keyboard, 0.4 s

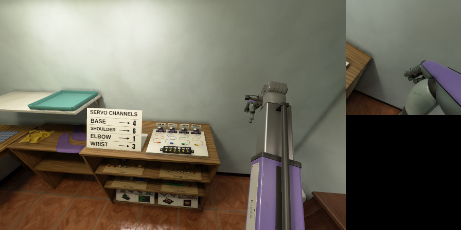R 449 391 598, 0 100 0, 27 0 96, 93, tips 15 -10 122, 21 103 119, 4 105 123, -13 105 119, -28 101 98. Base. Camera 705, 0 55 84, 100 0 0

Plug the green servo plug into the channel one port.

> f1 w2 B -12 0 0.0
